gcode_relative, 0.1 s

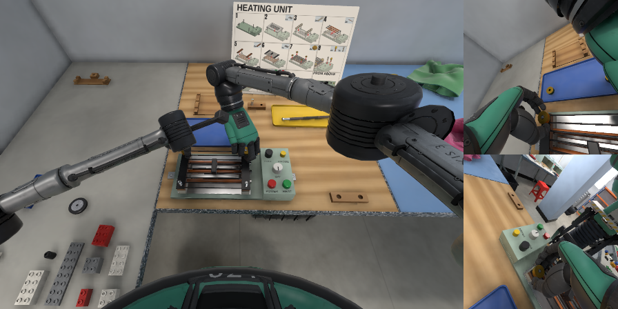R 459 -41 864, 0 0 -100, -89 -46 0, 24, tips 15 28 124, 24 67 125, 6 67 125, -10 40 66, -21 40 59. L 461 136 865, 0 0 -100, -89 -46 0, 26, tips 15 -26 124, 23 -68 125, 6 -67 125, -10 -40 66, -21 -39 59. Base. Head 0 52. Camera 99 0 1362, 57 0 -82, 0 -100 0

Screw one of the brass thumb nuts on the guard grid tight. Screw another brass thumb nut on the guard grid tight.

T1 G91 G1 X0.0 Y0.0 Z0.0 A0.0 B0.0 C-10.5 S23.3
T2 G91 G1 X0.0 Y0.0 Z0.0 A0.0 B0.2 C-10.7 S23.7
